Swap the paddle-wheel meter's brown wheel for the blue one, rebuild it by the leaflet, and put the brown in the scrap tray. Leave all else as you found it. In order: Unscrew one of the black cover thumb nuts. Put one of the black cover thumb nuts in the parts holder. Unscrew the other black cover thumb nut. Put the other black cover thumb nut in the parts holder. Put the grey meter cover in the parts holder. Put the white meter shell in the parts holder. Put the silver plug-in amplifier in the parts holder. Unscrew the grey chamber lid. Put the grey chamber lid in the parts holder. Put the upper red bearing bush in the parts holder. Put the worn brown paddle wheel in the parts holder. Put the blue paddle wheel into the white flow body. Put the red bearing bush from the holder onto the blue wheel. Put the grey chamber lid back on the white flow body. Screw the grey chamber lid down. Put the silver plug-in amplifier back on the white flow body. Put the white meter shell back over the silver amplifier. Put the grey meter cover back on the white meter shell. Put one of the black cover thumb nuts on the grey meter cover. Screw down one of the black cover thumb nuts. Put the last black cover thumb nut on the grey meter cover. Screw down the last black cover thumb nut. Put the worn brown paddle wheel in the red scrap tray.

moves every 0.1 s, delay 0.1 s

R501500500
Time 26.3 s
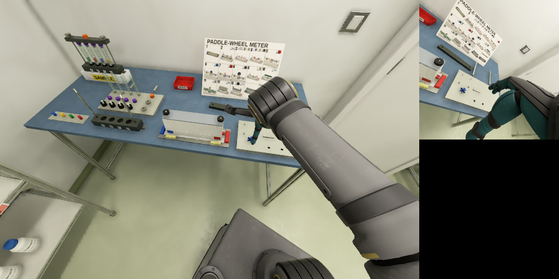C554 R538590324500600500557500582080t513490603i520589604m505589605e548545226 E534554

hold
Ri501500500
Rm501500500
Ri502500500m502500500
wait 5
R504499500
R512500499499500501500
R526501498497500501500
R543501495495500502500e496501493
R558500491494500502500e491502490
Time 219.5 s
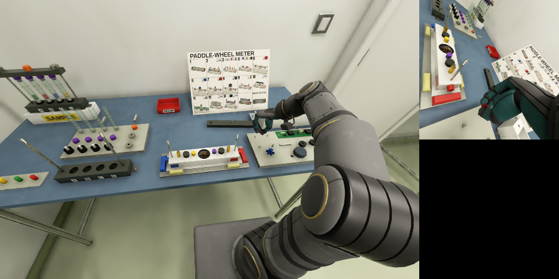C547 R550607356500600500435500576006t513527604i520544605m506546605e541547267 E493547

R510540501
R504530501
R501521500t500504499i499499500
R500512500
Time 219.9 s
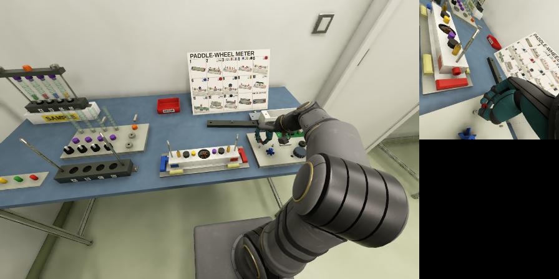C547 R552618356500600500438500578006t513527604i520545605m506546605e539547270 E493547

R500506500
hold
R500501501
hold
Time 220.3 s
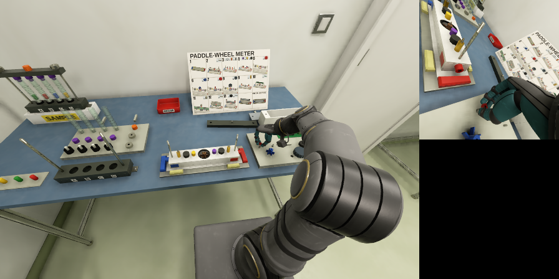C547 R552620356500600500438500578006t513527604i520545605m506546605e539547271 E493547

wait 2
R501501500
R502502499
R502504499
R502505500
R501506501
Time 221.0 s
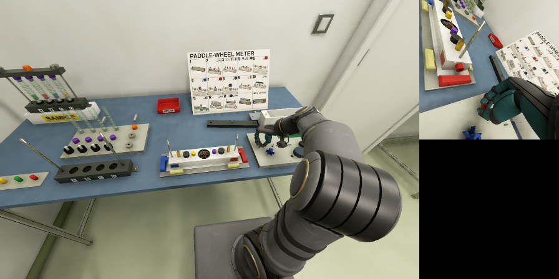C547 R552621356500600500438500578006t513527604i520545605m506546605e539548271 E493547

R501506501
R500506500
R500505500
hold
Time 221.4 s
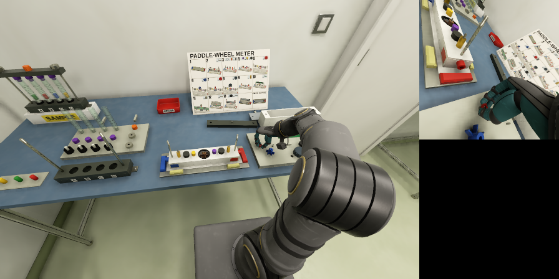C547 R553623356500600500438500578006t513527604i520545605m506546605e539548272 E493547

hold
hold
Rt500503499m500499499
Rt500501500i500499500m500499500
Rt500499500i500501500m500501500
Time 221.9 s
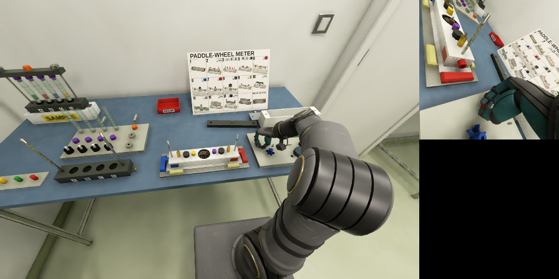C547 R553624356500600500438500578006t513527604i520545605m506547605e539548273 E493547

Rt500498500i500502500m500501500
Rt500498500i500502500m500502500
Rt500497500i500503500m500503500
Rt500497500i500504500m500504500
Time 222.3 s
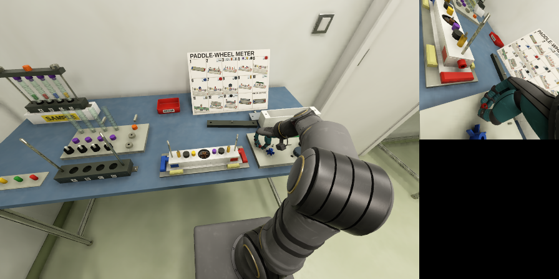C547 R553624356500600500438500578010t513525604i520547606m506548605e539548273 E493547

Rt500498500i500507500m500506500
Rt500501500
hold
R500499500
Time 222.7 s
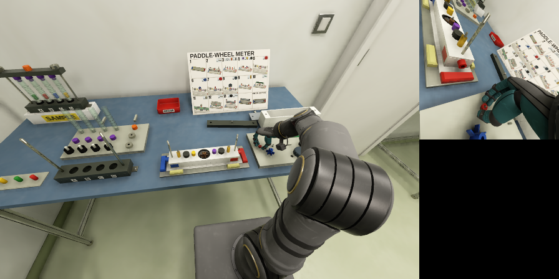C547 R553624356500600500438500578018t513523604i520553605m506554605e539548273 E493547

R500495500
R500490500
R500481501
R500473500t500501501i500498500m500498500
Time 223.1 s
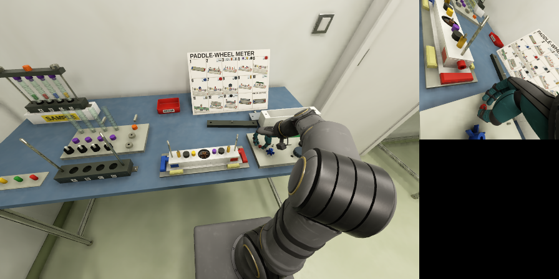C547 R552622356500600500438500578017t513524604i520554606m506554605e539548271 E493547

R496462499500499500500t500503499i500497499m500498499
R491455497500497500500t500501500i500499500m500499500
R482449494500494500500
R474447491500491500500
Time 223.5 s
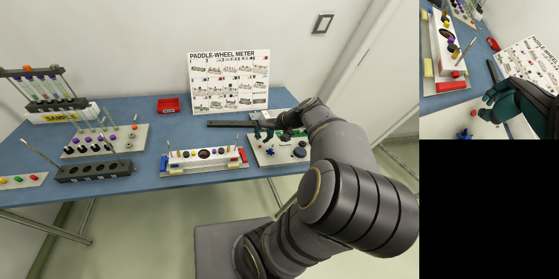C547 R551609355500600500437500577014t513526604i520552605m506553605e541547265 E493547

R463451489500489500500
R455459488500489500500e509502482
R447471487499490501500
R442482487499492501500
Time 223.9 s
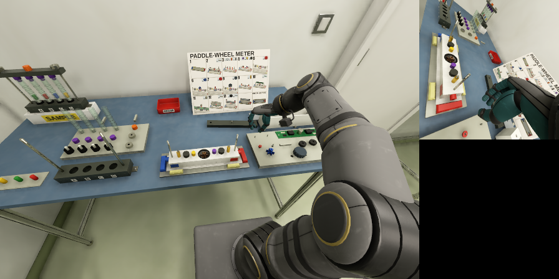C547 R538593351501600500428500569015t513526604i520553606m506553605e544548258 E493547

R438491488500493501500
R436496489500493500500
R436499489500494500500
R437501489500494500500
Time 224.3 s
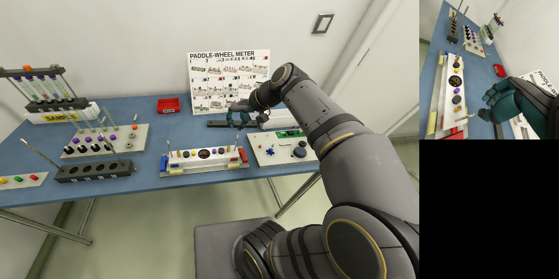C547 R517589347501600500422500563015t513526604i520553606m506553605e545548256 E493547

R441511489500494501500
R448523490500494501500
R464537493
R480546497
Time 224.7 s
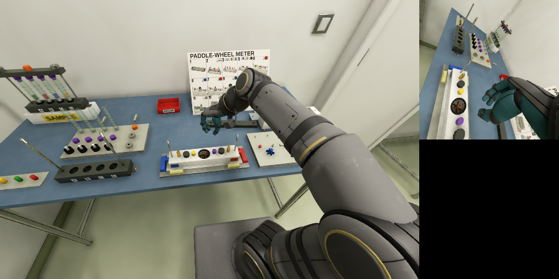C547 R496596343501600500418501557015t513526604i520553606m506553605e543548257 E493547

R493546499
R499540500
R501529500
R501520501
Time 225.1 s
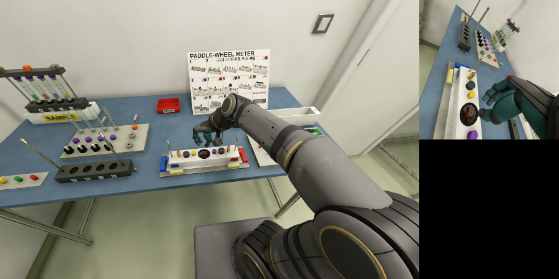C547 R494610343500600500418500557015t513526604i520553606m506553605e543548258 E493547

R501512501
hold
R501502501
hold
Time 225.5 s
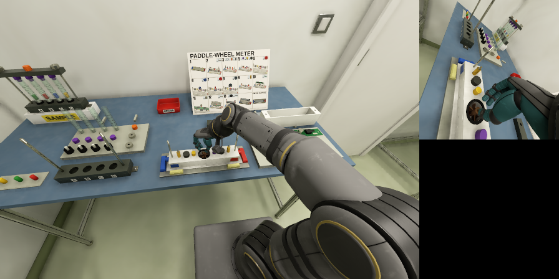C547 R494613343500600500418500557015t513526604i520553606m506553605e542548259 E493547

hold
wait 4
R502506500
R502511500t500502500i500498500m500498500
R502514500i500498499
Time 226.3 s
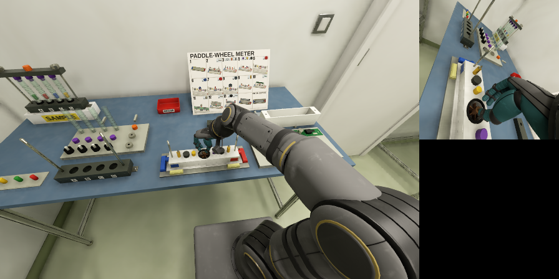C547 R494615343500600500418500557015t513526604i520553606m506553605e542548259 E493547

R501513500t501506499i500496499m500496499
R501510500t500499500i500499500m500499500
R500507500t500503499i500498500m500498499
Rt500504499i500497499m500498499
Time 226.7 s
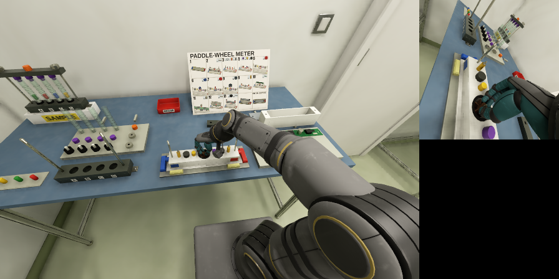C547 R494619343500600500418500557009t513528604i520550605m506550605e542547260 E493547

R500502501t500506498
Ri499497499m499498499
Rt501506499
hold
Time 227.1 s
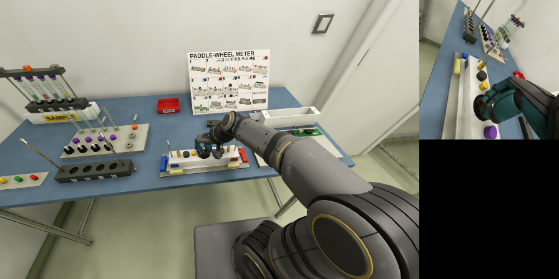C547 R494619343500600500418500557006t513529603i520548604m505549604e542547260 E493547

hold
R500500501m500498500
Rt500506498
Ri500497500
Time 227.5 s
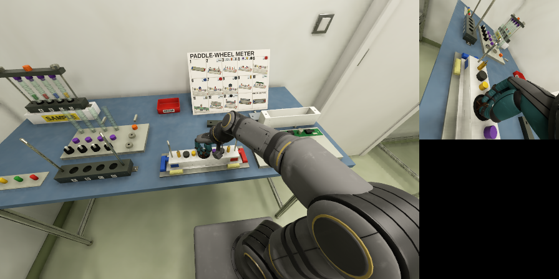C547 R494619343500600500418500557006t513530604i520548605m505548604e542547260 E493547

hold
Ri500497499
R500498501
R500495501
R500489501
R500482501
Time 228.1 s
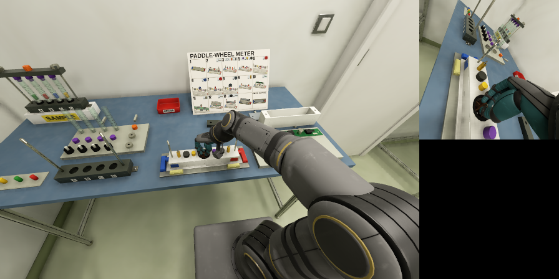C547 R494617343500600500418500557006t513530604i520548605m505548604e542548260 E493547

R500472501
R500462501
R502452501m500498499
R504443502
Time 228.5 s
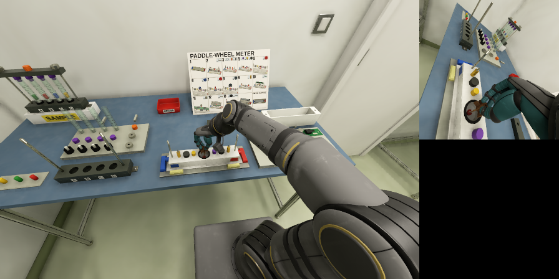C547 R494606343500600500418500557005t513530604i520548605m505548605e543548257 E493547

R514443507500501500500
R529452515500502500500
R545469523499504500500
R555485529499505500500
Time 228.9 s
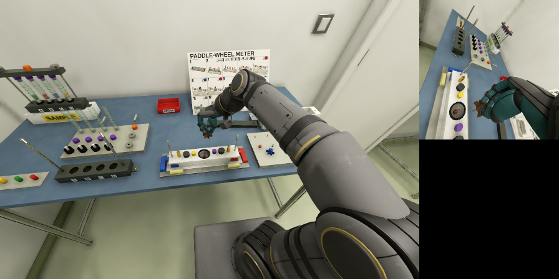C547 R504588348500600500419500559005t513530604i520548605m505548604e543548258 E493547

R560495531500505500500
R562500531500505500500
R562501531500505500500
R563502530500506500500
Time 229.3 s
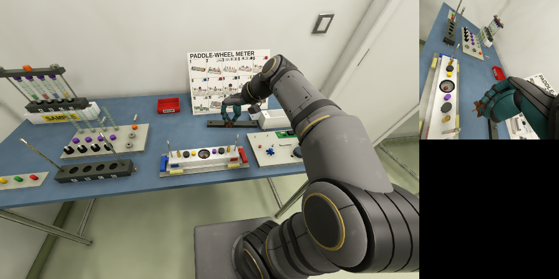C547 R523588357500600500422500563005t513530604i520548605m505548604e540547265 E493547

R563504526500506499500
R564509517501506499500
R563516504500507499500
R560523489500507500500
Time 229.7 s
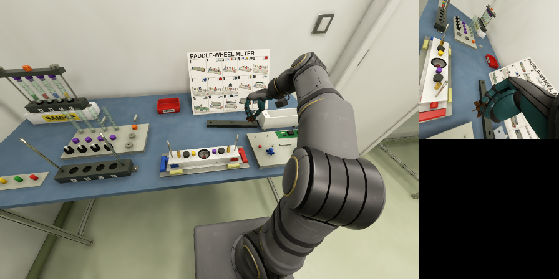C547 R544590363500600500427500568005t513530604i520548605m505548604e537548275 E493547

R556528477500507500500
R551530469500507500500
R549532465500507499500
R547533464500507499500
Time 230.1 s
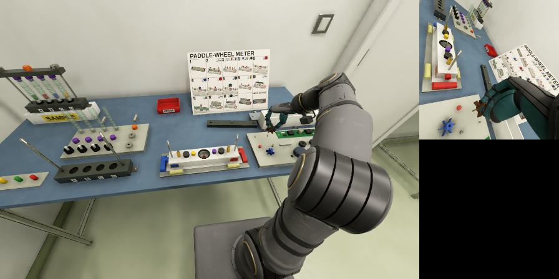C547 R563600354500600500433500574005t513530604i520548605m505548604e540548272 E493547

R541535467500506500500
R532537475500505500500
R520536484
R511532493
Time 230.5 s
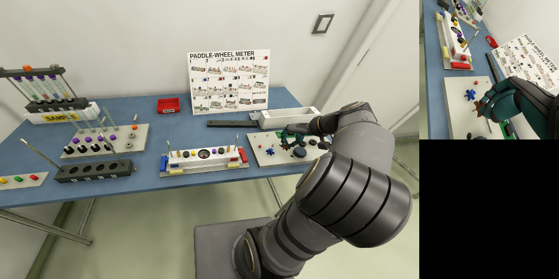C547 R574613344500600501438499578005t513530604i520548605m505548604e541548271 E493547

R504525497
R501518500
R500511500
R500506501
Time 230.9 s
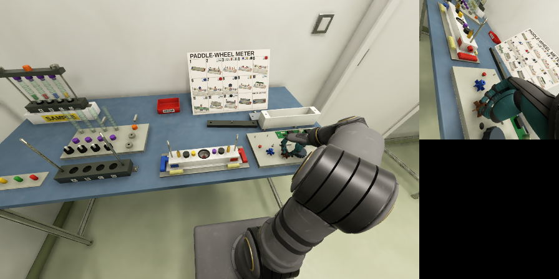C547 R576620343500600500438500578005t513530604i520548605m505548604e541548274 E493547

hold
R500501501
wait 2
Rt500503499i499498499
Rt500501500i500499500m500499500
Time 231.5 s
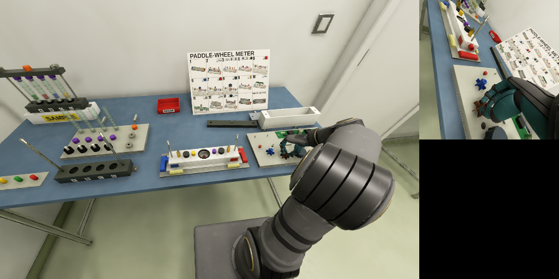C547 R576621343500600500438500578005t513530604i520548605m505548604e541548274 E493547

Rt500499500i500501500m500501500
Rt500498500i500502500m500502500
Rt500498500i500503500m500503500
Rt500497500i500503500m500503500
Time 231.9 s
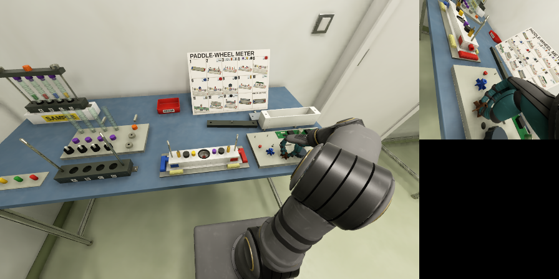C547 R576621343500600500438500578008t513529604i520550605m505550605e541548274 E493547

Rt500498500i500503500m500503500
Rt500498500i500503500m500503500
R500498501t500498500
R500494500
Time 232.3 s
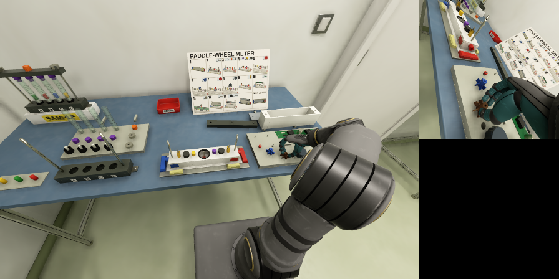C547 R576621344500600500438500578015t512526604i520553605m505554605e541548274 E493547

R499487501t500498501i500501501
R496481502
R487481506
R475487510m501501501
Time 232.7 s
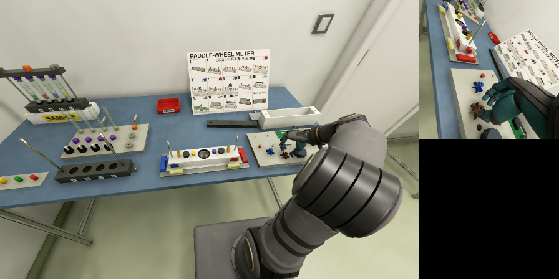C547 R574616344500600500438500578018t512524605i520555606m505554605e541548271 E493547

R468494513
R468499514
R475502511
R484505508
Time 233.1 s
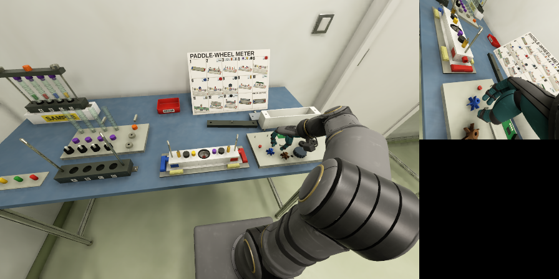C547 R564614348500600500438500578018t512524605i520554606m506555606e541547267 E493547

R492507504
hold
R499503501
R500501500
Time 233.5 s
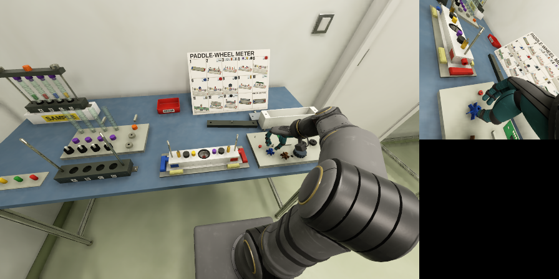C547 R562616349500600500438500578018t512524605i520554606m506555606e541547267 E493547

hold
hold
hold
R501505500
R501511500
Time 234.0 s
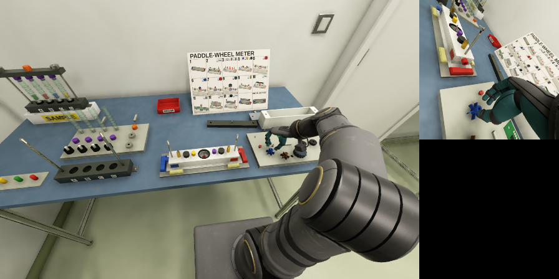C547 R562616349500600500438500578018t512524605i520554606m506555606e541547267 E493547

R501513500
R501512500
R500508500
R500505500
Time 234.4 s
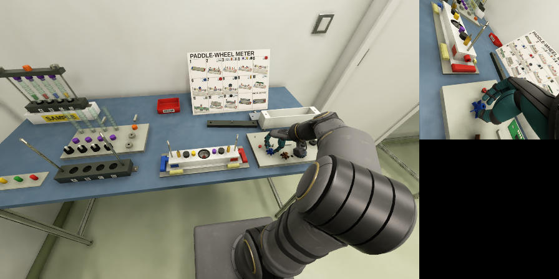C547 R562621349500600500438500578018t512524605i520554606m506555606e540547269 E493547

hold
hold
Rt501504500i500496500m500496500
Rt501506500i500494500m500494500
Rt500506500i500494500
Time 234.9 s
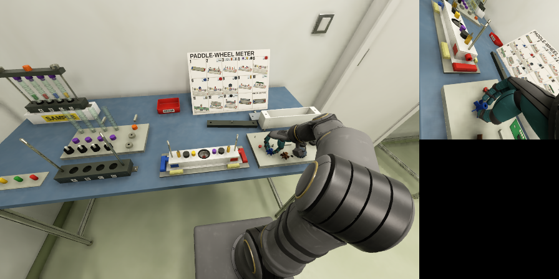C547 R562621349500600500438500578013t513526605i520552606m506552606e540547269 E493547

Rt500506500i500493500m500494500
Ri500493500m500494500
Rt500503499i499497499m499498499
Rt501507497i499497498m499497498
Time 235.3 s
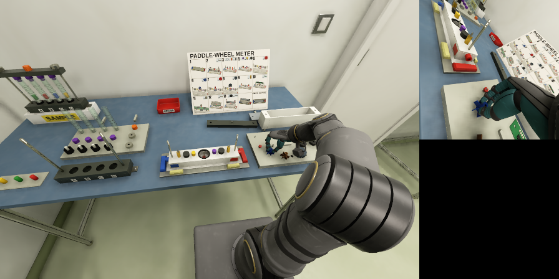C547 R562621349500600500438500578006t512529606i521547607m506548607e540547269 E493547

Rt501511496i498496497m499497497
hold
Rt501511497i499495498m500495498
Ri499494498
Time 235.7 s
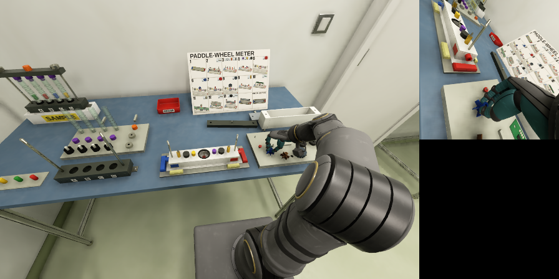C547 R562621349500600500438500578005t513531604i520547606m505548605e540547269 E493547

Rt500509497
hold
hold
R500495501
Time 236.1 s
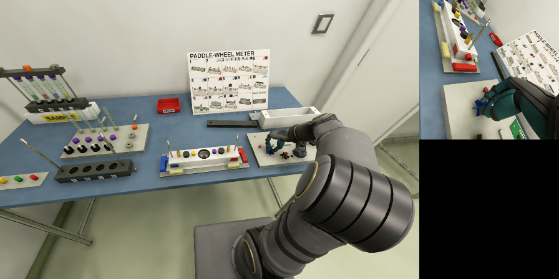C547 R562621349500600500438500578004t513531604i520547606m505548605e540547269 E493547

R500488500
R500478500
R498470500
R492462500499499500500
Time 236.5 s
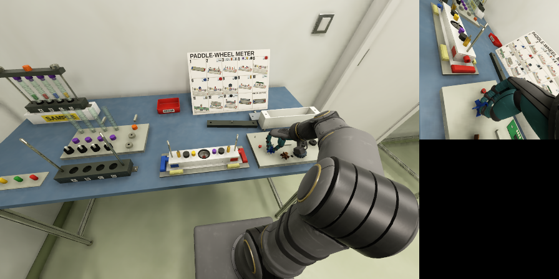C547 R562617349500600500438500578004t513531604i520547606m505548605e541547266 E493547

R483456500499497500500e506501481
R471454499500494500500
R461454498500491500500
R452459496500490500500
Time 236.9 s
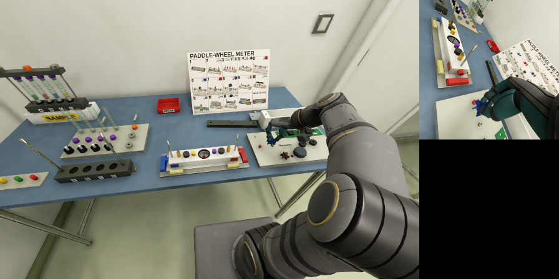C547 R555602349500600500435500576004t513531604i520547606m505548605e543548259 E493547

R447463496500490500500
R442472495500491501500
R439480495500492501500
R437489495500493501500
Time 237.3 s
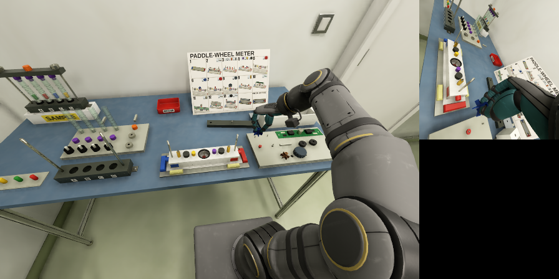C547 R535589347501600500426500567004t513531604i520547606m505548605e544548255 E493547

R435494494500494501500
R435498494500494501500
R435500494500494501500
R437506494500493500500
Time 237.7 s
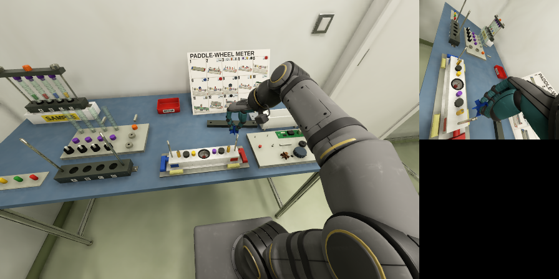C547 R515588345500600500422500562004t513531604i520547606m505548605e543548254 E493547

R441515495499493500500
R456529496
R472540498500498501500
R488543499
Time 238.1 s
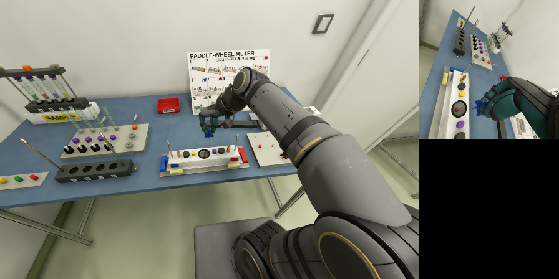C547 R497594343501600499418501557004t513531604i520547606m505548605e542548256 E493547

R496539500
R500530500
R501521501
R501512501
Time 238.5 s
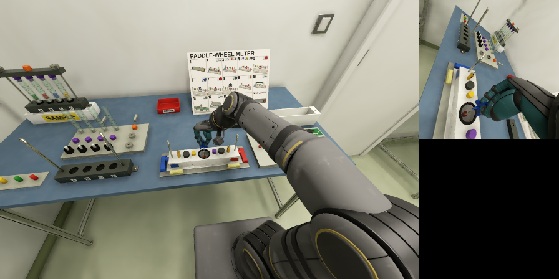C547 R494607343500600500418500557004t513531604i520547606m505548605e541548257 E493547

R501506501
hold
hold
hold
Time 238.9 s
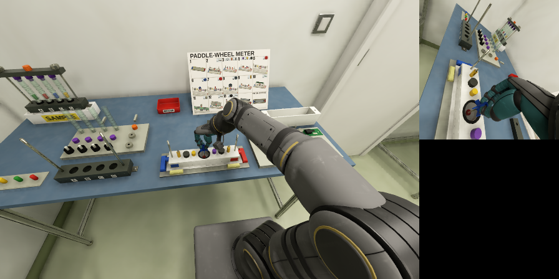C547 R494609343500600500418500557004t513531604i520547606m505548605e541548257 E493547

hold
R501501499502500501500
R502503498503500503500
R502505498503500503500
R501506499
